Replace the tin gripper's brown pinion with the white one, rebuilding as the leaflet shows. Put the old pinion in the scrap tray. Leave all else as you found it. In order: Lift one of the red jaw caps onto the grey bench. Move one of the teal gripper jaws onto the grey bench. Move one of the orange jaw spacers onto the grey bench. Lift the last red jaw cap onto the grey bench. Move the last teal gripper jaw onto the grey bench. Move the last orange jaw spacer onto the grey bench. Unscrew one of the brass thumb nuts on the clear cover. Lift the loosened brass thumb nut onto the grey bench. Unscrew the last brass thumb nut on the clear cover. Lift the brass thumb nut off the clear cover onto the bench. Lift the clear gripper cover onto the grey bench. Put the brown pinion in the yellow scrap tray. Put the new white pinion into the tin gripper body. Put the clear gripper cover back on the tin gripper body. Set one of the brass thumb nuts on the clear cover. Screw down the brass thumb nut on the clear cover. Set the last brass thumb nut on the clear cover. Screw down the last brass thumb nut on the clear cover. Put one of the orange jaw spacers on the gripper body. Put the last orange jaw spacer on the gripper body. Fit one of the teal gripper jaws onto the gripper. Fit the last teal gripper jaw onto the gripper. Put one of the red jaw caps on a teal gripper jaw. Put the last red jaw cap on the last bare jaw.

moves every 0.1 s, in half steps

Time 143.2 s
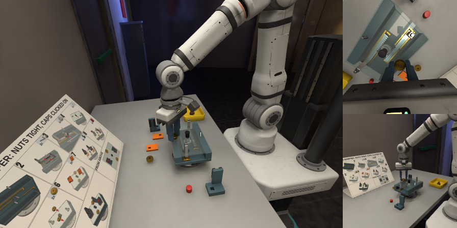C530 R499593363500600500432500427026e575487384

R498500501502618501500
R499500502502620499500
R499500502502620499500
R499500502501620498500
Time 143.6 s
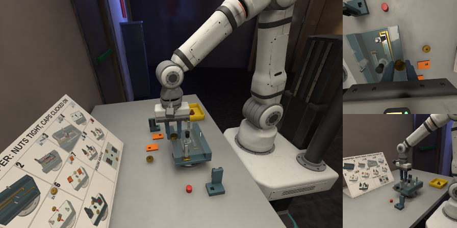C530 R499593363500600500400500506026e575487384

R499500502500620500500
R500500500502620501500
R498500499502612501500
R498500499500574500500
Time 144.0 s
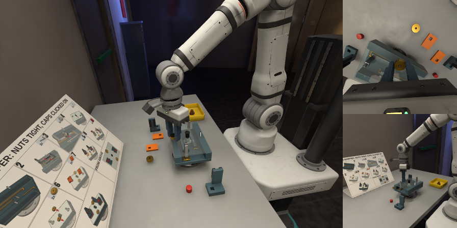C530 R499593363500600500438500579027e575487384

R499500502500530500500
hold
hold
R500500500500500500515
R500500500500500500512
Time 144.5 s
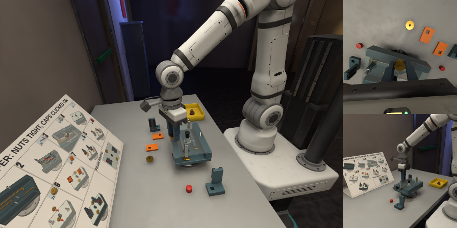C530 R499593363500600500449500586026e574487384

hold
hold
hold
hold
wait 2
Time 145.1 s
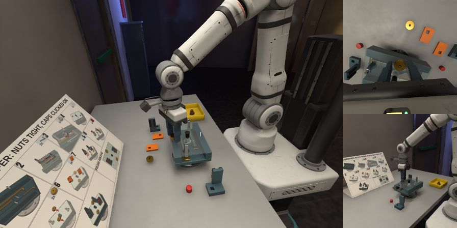C530 R499594363500600500449500586038e574487384

R499478502
R496460501500494500500
R480456496500458500500
R462468493500420500500
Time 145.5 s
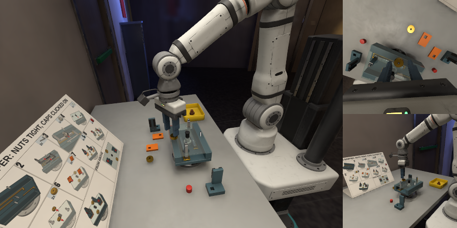C530 R496586363500600500432500574038e576486384

R448488493500398500500
R442506491500390500500
R440524491500386500500
R444538492498384499500
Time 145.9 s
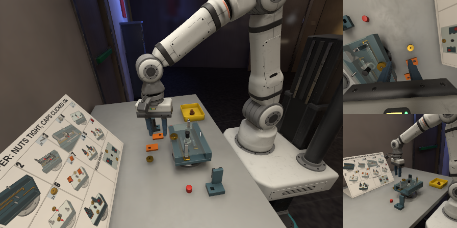C530 R483589361500600500400500501038e565488382

R454548495498382499500
R462554495499382502500
R472560496499382502500
R478562496500384500500
